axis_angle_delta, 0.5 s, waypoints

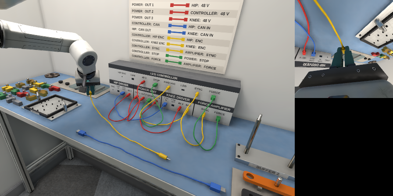R 735 352 85, 37 35 -86, -68 73 0, 12. Base. Camera 218 -197 407, 81 39 -44, 46 -89 4

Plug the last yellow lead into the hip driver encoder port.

position: 9.0 0.6 -2.9; rotation: 0.00 -0.01 -1.00 28.7; gripper: 0.0
base: 0.0 0.0 0.0
